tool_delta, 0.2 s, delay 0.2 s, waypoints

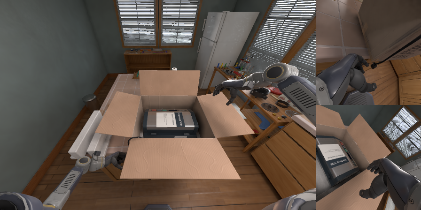R 351 357 460, -5 99 9, -48 -10 87, 70, tips 15 4 124, 21 89 126, 4 89 125, -13 89 122, -28 92 108. L -199 723 259, 87 42 -28, -14 -33 -93, 39, tips 15 -9 124, 15 -84 125, 6 -43 75, -10 -40 66, -21 -39 60. Base. Head 0 41. Camera 1674, 0 66 75, 100 0 0

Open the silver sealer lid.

R500500500500500500501t500500500i500500500m500500500r500500500l500500500 L500499489500499500501t500500500i500500500m500500499r500500500l500500499 B500500500 E500500
